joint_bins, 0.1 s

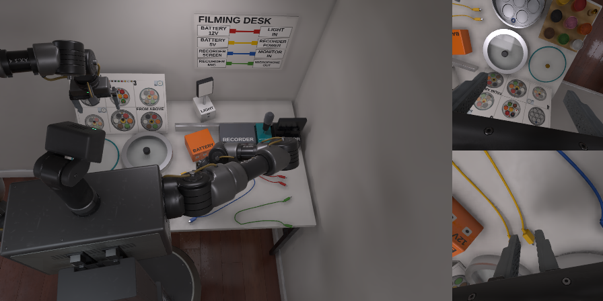R joints 52 64 -96 133 -47 -45 54, 320 -306 83, 25 15 -96, -96 14 -23, 23. L joints 131 2 -106 98 -69 39 -172, 458 11 474, 0 0 -100, 0 100 0, 110. Torso joints 941. Base. Camera -264 -221 1381, 47 -16 -87, -18 -98 8

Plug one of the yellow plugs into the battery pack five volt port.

111 128 132 124 162 124 80 52 128 128 128 128 128 128 128 255 128 128 128 128
